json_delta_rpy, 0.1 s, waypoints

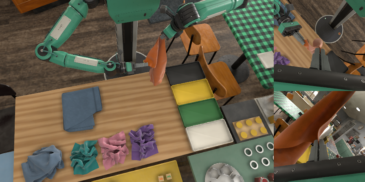R 482 -13 361, 5 100 -5, 59 1 81, 2. L 458 68 559, -34 -25 -91, -60 80 0, 2. Base. Camera 1034 -239 1293, -39 13 -91, 25 97 3

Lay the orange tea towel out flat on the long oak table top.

{"right": {"position": {"x": -3.1, "y": -9.3, "z": 6.8}, "rotation": {"roll": -4.6, "pitch": 7.6, "yaw": -2.4}, "grip": 0.03}, "left": {"position": {"x": -2.1, "y": 2.6, "z": -3.6}, "rotation": {"roll": 0.0, "pitch": -0.4, "yaw": 3.8}, "grip": 0.03}, "base": {"forward": 0.0, "left": -0.1, "turn_left": 0.0}}
